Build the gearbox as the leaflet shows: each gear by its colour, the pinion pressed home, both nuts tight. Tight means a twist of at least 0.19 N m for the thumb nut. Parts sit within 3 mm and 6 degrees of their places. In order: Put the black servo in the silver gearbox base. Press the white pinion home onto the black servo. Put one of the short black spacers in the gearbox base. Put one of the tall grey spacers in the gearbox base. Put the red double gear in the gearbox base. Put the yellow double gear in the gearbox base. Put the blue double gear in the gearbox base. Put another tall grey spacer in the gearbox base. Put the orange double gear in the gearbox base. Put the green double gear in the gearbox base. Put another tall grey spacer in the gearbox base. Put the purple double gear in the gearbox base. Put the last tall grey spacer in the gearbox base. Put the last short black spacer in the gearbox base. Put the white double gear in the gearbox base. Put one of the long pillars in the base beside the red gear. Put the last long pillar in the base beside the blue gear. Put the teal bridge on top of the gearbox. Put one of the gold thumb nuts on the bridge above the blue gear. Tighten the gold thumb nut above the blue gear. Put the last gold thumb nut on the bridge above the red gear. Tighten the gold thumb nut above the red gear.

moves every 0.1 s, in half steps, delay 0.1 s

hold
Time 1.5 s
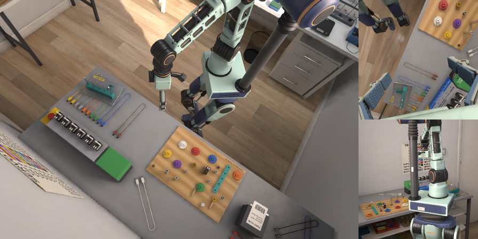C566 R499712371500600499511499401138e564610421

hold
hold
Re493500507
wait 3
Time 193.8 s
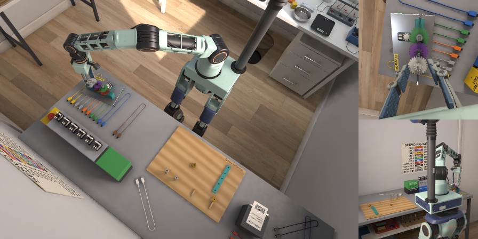C566 R401763418499600499492499400050e483663406

R500500500500500500506
hold
hold
hold
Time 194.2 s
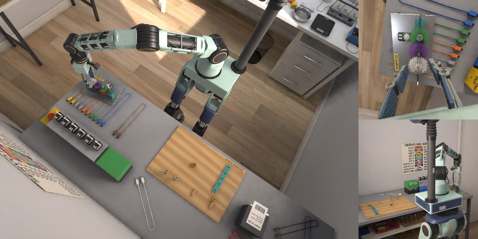C566 R401763418499600499492499400056e483663406

hold
R500484500
R503468498
R520456480
R541456458
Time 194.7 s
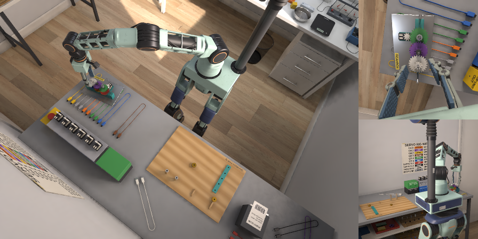C566 R401759418499600499492499400056e484661406

R562468433e553446447
R579486418502498499470
R586498408
R586500408
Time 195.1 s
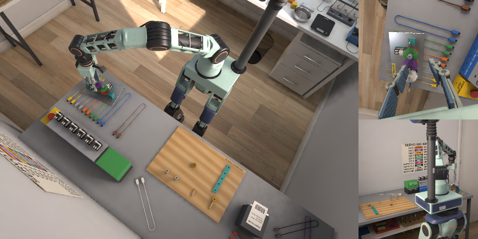C566 R414753405499600499493499400056e495649396

R586500411
R586502408
R583504410e562478460
R583506410e561482461
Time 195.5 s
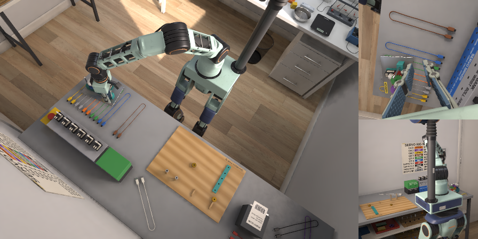C566 R433753384499600500493500400026e511640386

R585506409e561482465
R588506409e561486468
R586506408e560490471
R586506408e559494472
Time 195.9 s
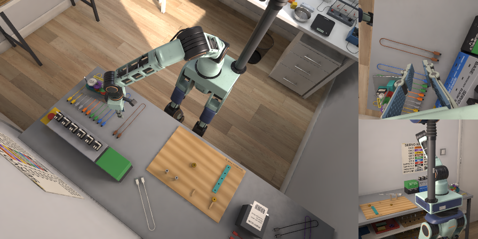C566 R452754364499600500493500400026e525636378

R586506411e557496473
R588508409e556500475
R586508411e553504474
R586508411e553508474
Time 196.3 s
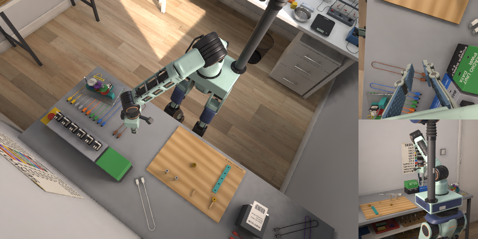C566 R471756344499600500493500400026e538635371

R585508409e551510475
R586510408e550514474
R588510409e549518472
R585508409e547522473
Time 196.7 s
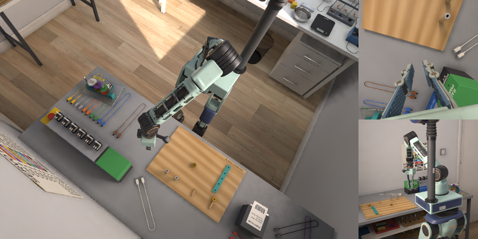C566 R490758324499600500493500400026e550638365

R585510409e544528473
R583514410499498498500e542534472
R576516418
R569518425
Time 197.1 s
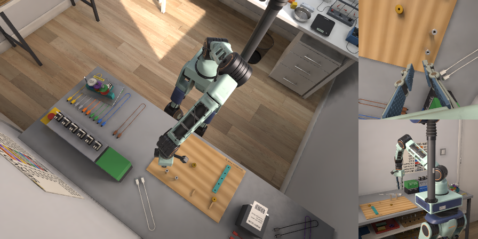C566 R509760304499600500493500400026e560644359

R555518440
R542518455
R526516471
R514514485
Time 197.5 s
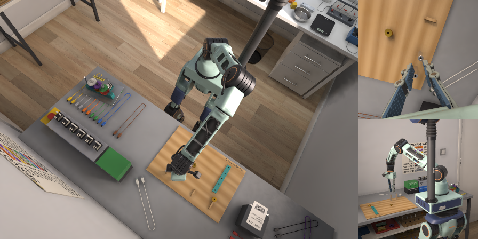C566 R522764291500600500493500400026e565652354

R504508495
hold
hold
hold
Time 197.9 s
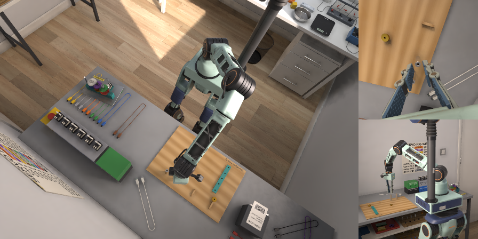C566 R523766289500600500493500400026e566654353

R500510503
R500520503
R498524501
R498520501
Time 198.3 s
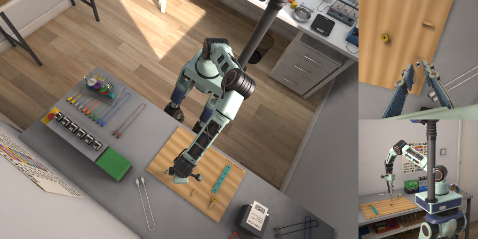C566 R523768289500600500493500400026e565654352

R498514501
R500508500
hold
hold
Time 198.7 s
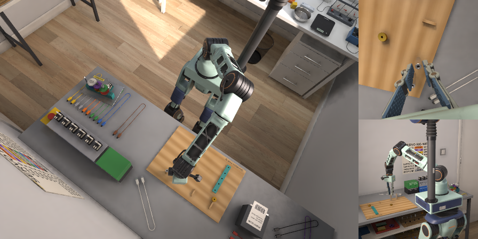C566 R523771289500600500493500400026e565656352

R500500500498500501483
hold
R501500502500500500500
hold
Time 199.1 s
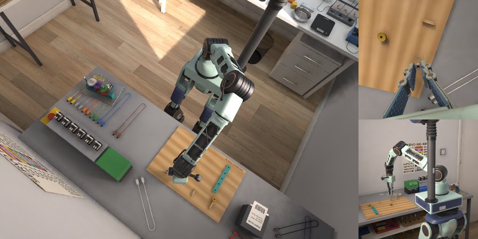C566 R523771289499600499493499400015e565656352

R500500500
hold
hold
R500454500
R501414502
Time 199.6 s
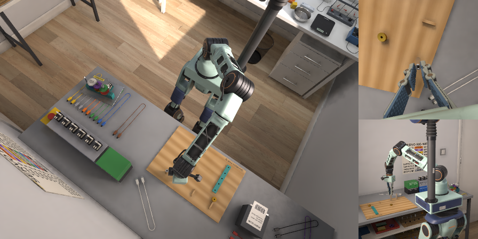C566 R523771289500600499493499400014e565656352

R501430502
hold
hold
hold
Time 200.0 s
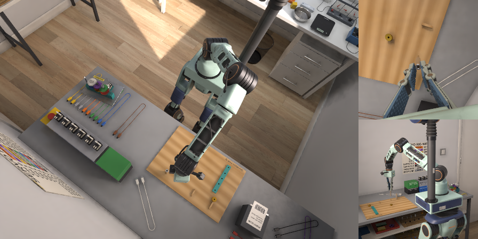C566 R523759289500600499493499400014e566649356

R495488506
R487476517
R468464541
R447460563e488458531
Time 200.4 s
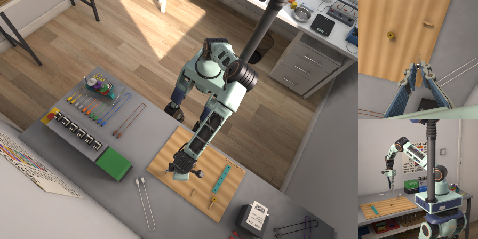C566 R521756292499600499494499400014e566647357

R431464582
R427472590
R422476594
R424480592503498500500
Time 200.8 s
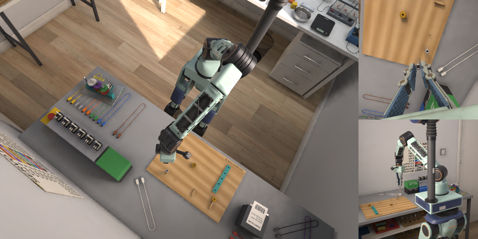C566 R506748310500600498493498400014e561637365

R425482594
R423484595
R423486595e464480529
R422486594e464486526
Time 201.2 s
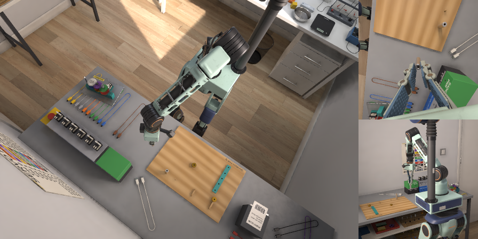C566 R489745331500600499494499400014e552630373

R424486592e460488527
R422488596e457490526
R424490597500498500500e456494524
R423492595
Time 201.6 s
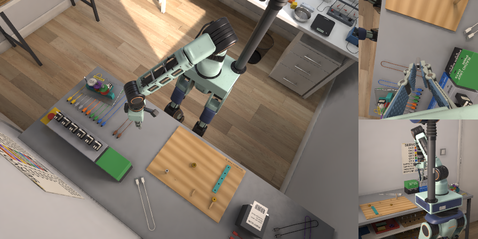C566 R472742352500600499495499400014e543627379

R425492594
R423492595
R423490595
R423492595
